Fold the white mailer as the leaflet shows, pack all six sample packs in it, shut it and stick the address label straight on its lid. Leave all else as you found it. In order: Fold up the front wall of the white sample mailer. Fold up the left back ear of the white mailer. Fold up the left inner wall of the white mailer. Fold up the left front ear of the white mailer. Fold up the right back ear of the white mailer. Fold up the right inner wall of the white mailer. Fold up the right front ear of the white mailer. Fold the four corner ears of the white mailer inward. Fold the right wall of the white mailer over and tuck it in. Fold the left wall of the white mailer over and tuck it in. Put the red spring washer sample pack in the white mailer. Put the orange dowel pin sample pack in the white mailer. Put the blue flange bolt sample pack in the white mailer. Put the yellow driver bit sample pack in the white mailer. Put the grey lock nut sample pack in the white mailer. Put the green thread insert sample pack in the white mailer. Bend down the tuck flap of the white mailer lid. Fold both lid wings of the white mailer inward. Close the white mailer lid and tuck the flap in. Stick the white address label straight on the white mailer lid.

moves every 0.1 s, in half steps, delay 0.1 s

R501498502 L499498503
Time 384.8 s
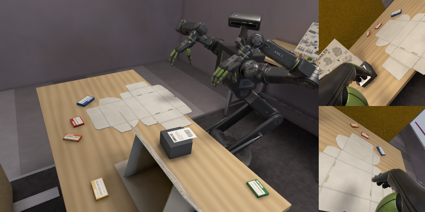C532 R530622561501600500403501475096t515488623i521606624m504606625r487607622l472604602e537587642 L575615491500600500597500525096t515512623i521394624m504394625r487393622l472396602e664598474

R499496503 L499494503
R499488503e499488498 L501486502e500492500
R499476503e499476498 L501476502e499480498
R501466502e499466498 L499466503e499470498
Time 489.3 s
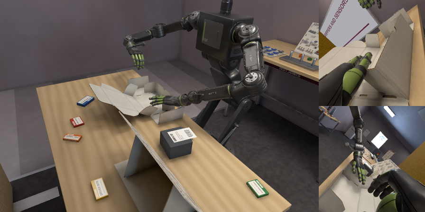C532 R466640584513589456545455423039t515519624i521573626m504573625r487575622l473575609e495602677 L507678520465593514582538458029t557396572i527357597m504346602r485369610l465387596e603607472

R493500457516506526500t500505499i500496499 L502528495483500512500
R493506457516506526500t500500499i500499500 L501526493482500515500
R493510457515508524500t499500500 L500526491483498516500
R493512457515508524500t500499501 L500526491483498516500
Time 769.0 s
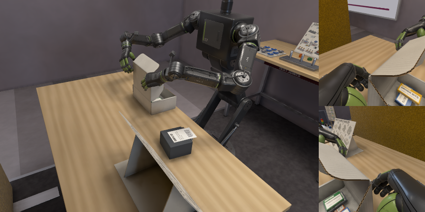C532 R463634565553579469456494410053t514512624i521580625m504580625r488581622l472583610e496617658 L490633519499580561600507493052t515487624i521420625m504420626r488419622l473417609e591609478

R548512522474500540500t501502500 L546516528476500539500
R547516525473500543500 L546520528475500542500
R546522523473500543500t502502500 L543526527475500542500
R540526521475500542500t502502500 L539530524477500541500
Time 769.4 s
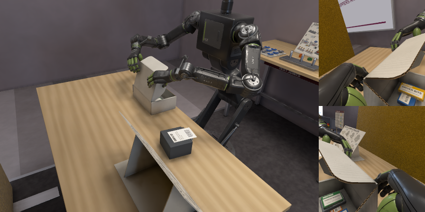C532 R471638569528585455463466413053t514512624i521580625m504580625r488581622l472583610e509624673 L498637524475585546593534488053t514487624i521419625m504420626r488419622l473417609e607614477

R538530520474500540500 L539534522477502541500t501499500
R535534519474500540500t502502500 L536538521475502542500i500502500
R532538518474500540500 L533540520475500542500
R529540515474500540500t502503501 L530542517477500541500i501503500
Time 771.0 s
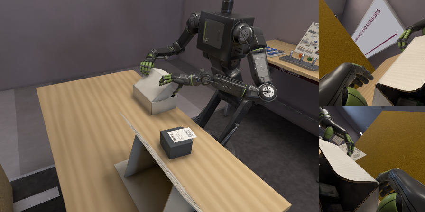C532 R481649574488572432489431429051t515515624i521581625m504580625r488581622l472583610e534636681 L512639526448584515583554488080t517502624i521407625m504407625r488407622l473406607e627632492

Rt501500500 L493440543501464464500
L482454557503466463500
Rt501499500 L471470571503466463500
L463482578503466463500l500501500e333490563
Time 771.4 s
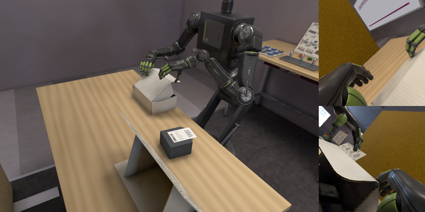C532 R481650574488572432489431429051t515514624i521581625m504580625r488581622l472583610e534636681 L509630536469595506595530514078t514500624i521407625m504407625r488407622l472405607e598640505

L460488580501466464500e342464554
Ri501498500 L460490576501468464500l500499500e358444545
Rt500499500 L463492572502470466500e376432537
L468500565502472471500e394414513
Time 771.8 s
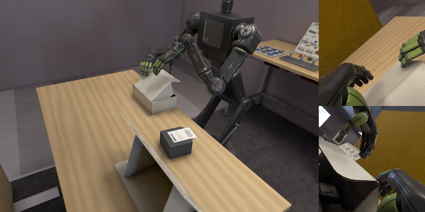C532 R480650574489572431488431429052t515514624i521581625m504580625r488581622l472583610e535636681 L501629553494600504593504537078t514500624i521407625m504407625r488407622l472405607e567629515

L475520555501476473500e424424506
Ri500497500 L483538541502480479500e454452510
L496546524502490490500e487482500
L503542507e503496488
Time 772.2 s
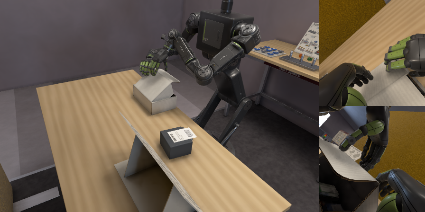C532 R480650574489572431488430429053t515513624i522581625m504580625r488581622l472583610e535636681 L497636563508600504586491550078t514500624i521407625m504407625r488407622l472405607e556618516

Ri499497500 L506522499e506498489
hold
hold
Rt500501500 L502500499
R496494506502500495500
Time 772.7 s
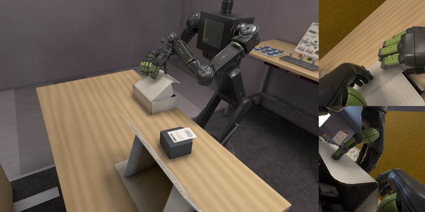C532 R481650574489572431489431429052t515513624i521580626m504580625r488581622l472583610e535636681 L498639563508600504586491549078t515500624i521407625m504407625r488407622l472405607e557618515

R482482519512498479500
R468474530522498466500 Lt501499500
R455474527526500460500i500501500
R450484512525500458500
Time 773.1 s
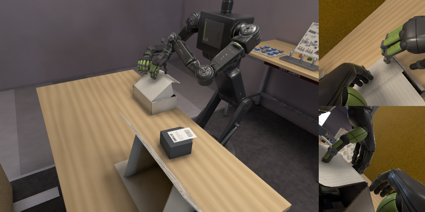C532 R476647579503580440478442422051t515513624i521578625m504580625r488581622l472583610e523627685 L498639563508600504587491549078t515500624i521407625m504407625r488407622l472405607e557618515

R443494495525500458500
R440502484526500460500i500501500
R436506476526500460500
R436508474526500460500
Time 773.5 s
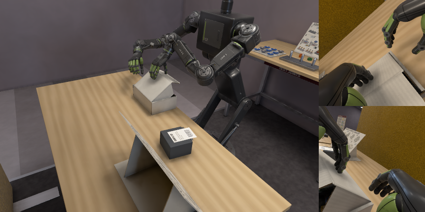C532 R464647578529584455463467413052t515513624i521580625m504580625r488581622l472583610e506621673 L498639563508600504587491549078t515500624i521407625m504407625r488407622l472405607e557618514

R437510474526500460500
R446518474523500463500 Lt500498500
R464538470518500472500
R488560468512502483500
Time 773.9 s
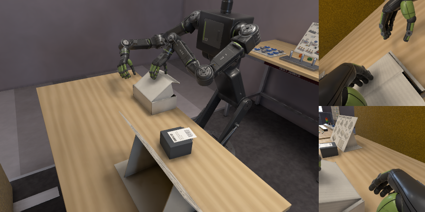C532 R452651573555578470458494409052t515513624i521580625m504580625r488581622l472583610e495616652 L497639563508600504587491549078t515500624i521407625m504407625r488407622l472405607e557618514

R516578467507502492500
R535578471
R545554482
R541522493499500503500
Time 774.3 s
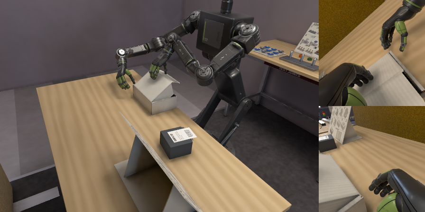C532 R456666567559576473458501409052t515513624i521580625m504580625r488581622l472583610e498622646 L498639563508600504587491549078t515500624i521407625m504407625r488407622l472405607e557618515

R524504500
R511498499
hold
Lm499501499
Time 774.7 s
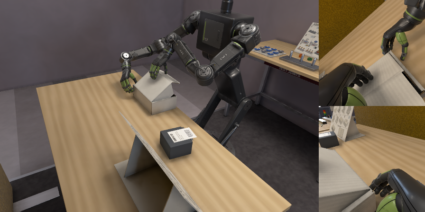C532 R460668566559576473458500409052t515513624i521580625m504580625r488581622l472583610e499623648 L498639563508600504587491549078t515499624i521407625m504406625r488407622l472405607e557618515

hold
Lt500495501i500503500m500503500r500502500l500502501
L503500501497500503500t500486500i500513500m501513500r500512500l500511502
L503502501495500509500t500487500i500501500m501501501l500511502e499494489
L504506500492500517500t500490500r500511500l500512501e500486480
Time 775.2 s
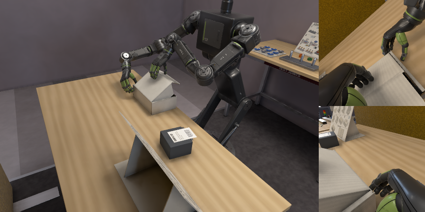C532 R460668566559576473458500409052t515513624i521580625m504580625r488581622l472583610e499623648 L497639563506600503587493549065t515493625i521414625m504413625r488414622l473413609e557618515

L506510499487498524500t500499500i500502500m500501500r500503500l500502500
L504512498482500528500t500496500i500508500m500505499
L504516498481500531500l500498500
R502498499 L504518498482500532500t500494500i500505500m500504500r500501500l500501500
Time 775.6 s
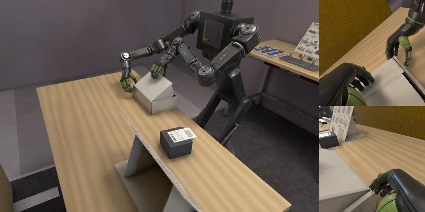C532 R460668566559576473458500409052t515513624i521580625m504580625r488581622l472583610e499623648 L497642563485598491585518549059t515490624i521417625m504415625r488419622l472417609e558618511

L502518499480500533500t500494500i500504500m500503500l500503500
L498516496480500533500t500494500m500503500
L498516495480500533500t500494500r500501500
L500516496482500532500t500493499i500503499m500503500l500503500
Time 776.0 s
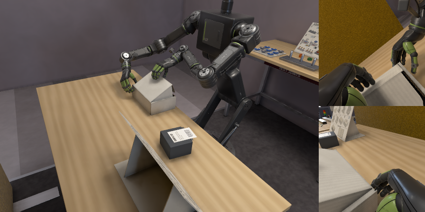C532 R460668566558576473458500409052t515513624i520581625m504580625r488581622l472583610e499623648 L496645562462590478578544544052t515487624i521421625m504418625r488420622l472420609e560620511

Ri501499500 L500512496483500530500m500503500r500501500l500503500
L500508496489500518500i500502500
L498504496495500509500r500501500
hold
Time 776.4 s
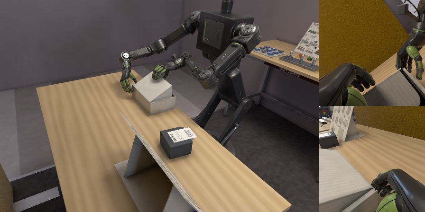C532 R460668566558576473458500409052t515513624i521581625m504580625r488581622l472583610e499623648 L496646562450582472571558540045t514483623i521424625m504421625r488421622l472423609e561621512

Ri501498500 Lr500501500
hold
L500500496498498501500r500501500
Ri500498500 L503508497494498507500
L507520501491498515500r500501500e518528511
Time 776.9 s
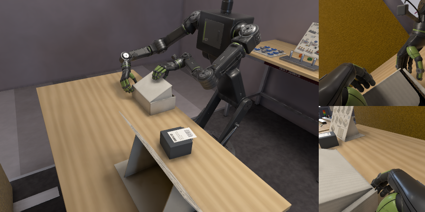C532 R460668566559576473457500409052t515513624i521581625m504580625r488581622l472583610e499623648 L496646562449581471570559540045t514482623i521424625m504421625r488422622l472423609e561622512

L510528502490500518500e526538514
L512530501490500518500t501495500i500504500m500503500r500501500l500501500e525532515
Ri500497499 L509520500492500512500r500501500l500503500e516520510
Lm500503500l500503500
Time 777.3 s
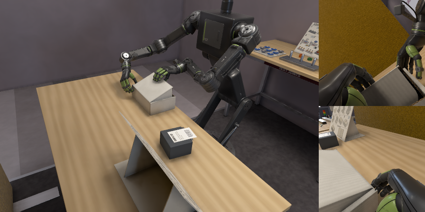C532 R460668566559576473458500409052t515513624i521581625m504580625r488581622l472583610e499623648 L497651563441573466564568536044t515482623i521423625m504422625r488423622l472423609e565627514

Lt500495500i500505499r500501500l500503500
Ri501497500 L501502497r500501499
hold
L504498498504498494500t500496500i500503500e507506501
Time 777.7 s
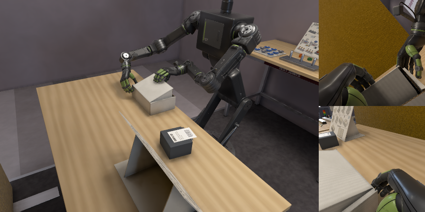C532 R460668566559576473458500409052t515513624i521580625m504580625r488581622l472583610e499623648 L497652563439572465562570535043t515482624i521424625m504423625r488425621l472427609e566628515

L504496500511498482500t500498500e516514501
Ri500497501 L504494500514500474500t500498500i499502500m499500500
L504496500516502473500t500498500r500499501
L505498502516500473500m500501500
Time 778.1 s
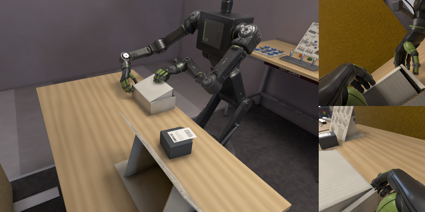C532 R460668566559576473458500409052t515513624i521580626m504580625r488581622l472583610e499623648 L498651563450582471571557541046t515484624i521423625m504422625r488425621l472427609e568630515

L508504503517498470500i500503500
L508506503518500468500t500501500i500501500l500496500
L507508501520500467500m500502500l500494500
L507508501518500472500l500495500e494496501
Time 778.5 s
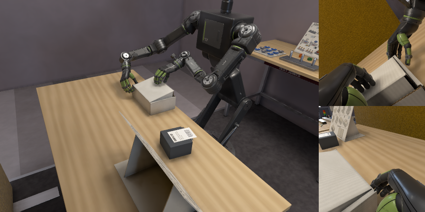C532 R460668566559576473458500409051t515513624i521579626m504580625r488581622l472583610e499623648 L499653564471594482582534547044t515482624i521424626m504422625r488424622l472425609e568631516

Ri500499499 L504504500510500484500m500503500e492494497
Ri500500499 Lm500504500
hold
Lm500504499
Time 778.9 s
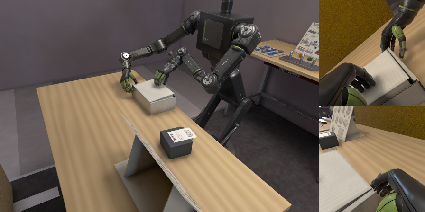C532 R460668566559576473458500409052t515513624i521580625m504580625r488581622l472583610e499624648 L500654564481598489585522548044t515483624i521424625m504422626r488424622l472421609e567630515

Lm500505499
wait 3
L504502498507500490500
Ri500500501 L504506498513500481500
L501508497516500473500
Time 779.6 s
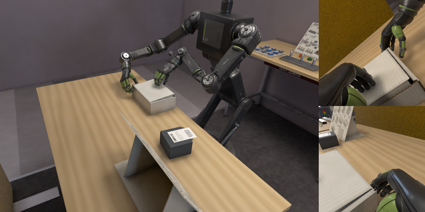C532 R460668566559576473458500409052t515513624i521580625m504580625r488581622l472583610e499624648 L500654564483598490585519549043t515483624i521424625m504425625r488424622l472421609e567630515

L499508498519498469500m500501500
L498506496521498469500
L498504496517500470500m500498500
Ri500500499 L501506497511502482500
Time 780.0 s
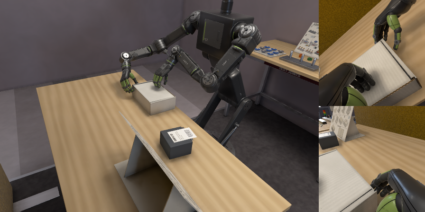C532 R460668566559576473458500409052t515513624i521580626m504580625r488581622l472583610e499624648 L500656564508600505586491550043t515483624i521423625m504426625r488424622l472421609e565629518

L504512500m500498500
L507514501501500497500i501500500
hold
Li501500501
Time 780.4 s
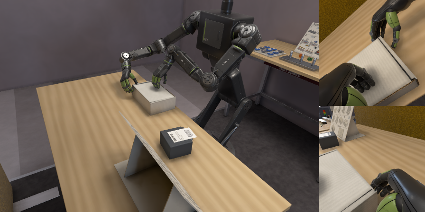C532 R460668566559576473458500409052t515513624i521580625m504580625r488581622l472583610e499624648 L500656564512599508586486550044t515483624i521424625m504424625r488424622l472421609e565629518

hold
R499492503501500502500t500496500i500504500m500504500r500504500l500504500 L507506501500502496500t500506500i501493501m500493501r500493500l500494500
R478470523506502513500 L509470500499508498500t500508500i502489501m500491501r500492500l501495500e483474481
R462444546512504525500 L510430493498514501500i501489500m500493500l501496500e468440453
R481422559516504530500 L521418469500516504500i500496500l500497500e480422421
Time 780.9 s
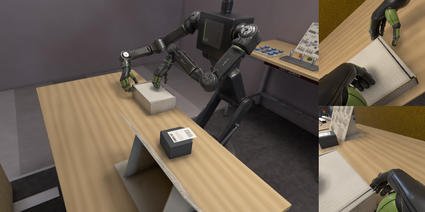C532 R456664570553581475457500410058t515510624i521584625m504583625r488584622l472587610e498620654 L501652564512599507587486546057t515488624i522416626m504417626r488417622l473416609e562623513

R516414559516504530500 L538434443500518504500i499501500e508422397
R539410557516504530500 L553456423498518505500e539438392
R549412555516502530500 L558470414498516505500e564462405
R561420551516502530500 L557478413500516504500e581476417
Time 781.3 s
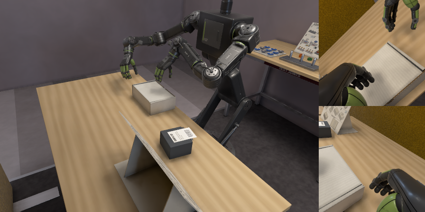C532 R458647583532593484454501411059t515510624i521584625m504584625r488585622l472587610e499611674 L508640551509599504593490535060t515491624i521415626m504416625r488416622l473413609e569611492

R573428548515502528500 L555478413500516504500
R585442542515502528500 L555480413500516504500
R591450535514502526500 L556480415499516503500
R580462527512502521500 L555478413497516503500
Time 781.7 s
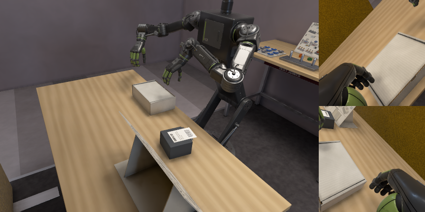C532 R473633594510599495451500413059t515510624i521584625m504584625r488585622l472587610e504600689 L520636532506600503597493523060t515491624i521415626m504415625r488416622l473413609e591606476

R557474520509502516500 L553478414498516505500
R531486510504500509500 L555480413500516504500
L554480416500514504500
L554480416498514505500
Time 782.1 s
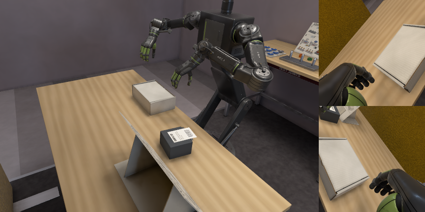C532 R482628597499600499450499413059t515510624i521584625m504584625r488585622l472587610e506596692 L531632513504600501599496511060t515491624i521415626m504415625r488416622l473413609e617596468

L551480419498514505500
L543482434500512504500
L529486454499508503500
R501498502 L516494477
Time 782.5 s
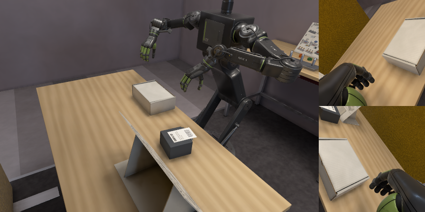C532 R482628597499600499451499413059t515510624i521584625m504584625r488585622l472587610e506597692 L541628498500600500600500502060t515491624i521415626m504415625r488416622l473413609e637585469

L504498494500502500500
hold
hold
hold
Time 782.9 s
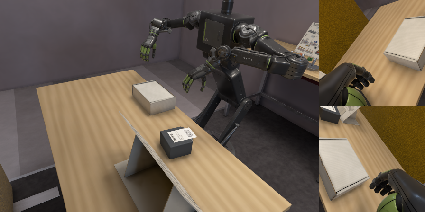C532 R482628597500600500451499413059t515510624i521584625m504584625r488585622l472587610e506597692 L541628496500600500600500500060t515491624i521415626m504415625r488416622l473413609e638585469

hold
R503498503
R503500503
hold
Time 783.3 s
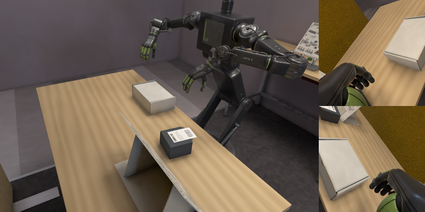C532 R482628597499600499451499413059t515510624i521584625m504584625r488585622l472587610e506596693 L541628496500600500600500500060t515491624i521415626m504415625r488416622l473413609e638585469

hold
hold
B499501496
B498505484
B496511467
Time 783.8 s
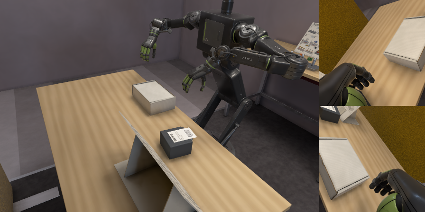C532 R483628599500600499449499414059t515510624i521584625m504584625r488585622l472587610e508596694 L540628496500600500600500498060t515491624i521415626m504415625r488416622l473413609e636585468

B494516451
B493519440
B493521435
L502498499 B493521435
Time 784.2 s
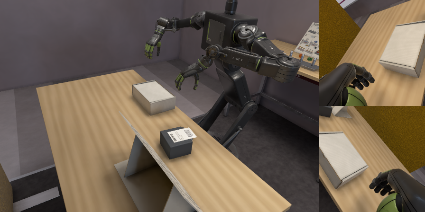C532 R491628613499600500435499424059t515510624i521584625m504584625r488585622l472587610e532596702 L531628502500600500598500482060t515491624i521415626m504415625r488416622l473413609e620585458

B493520440
B494516449
B496511463
B498506481
